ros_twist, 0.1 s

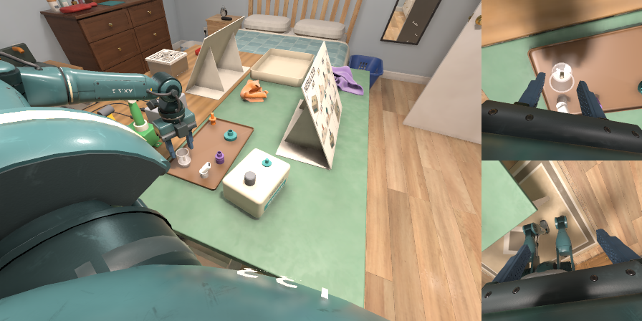R 303 -179 317, 0 0 -100, 0 -100 0, 110. L 321 542 74, -1 0 -100, 100 -7 -1, 54. Base. Head 44 45. Camera 88 56 535, 51 49 -71, 69 -72 0

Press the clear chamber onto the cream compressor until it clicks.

right_twist: {linear: {x: 0.000, y: 0.000, z: 0.000}, angular: {x: 0.00, y: 0.00, z: 0.00}}
right_gripper: {position: 0.110}
left_twist: {linear: {x: -0.009, y: 0.002, z: -0.081}, angular: {x: 0.00, y: 0.00, z: 0.00}}
left_gripper: {position: 0.054}
cmd_vel: {linear: {x: 0.000, y: 0.000}, angular: {z: 0.00}}
head: {pan: 0.00, tilt: 0.00}
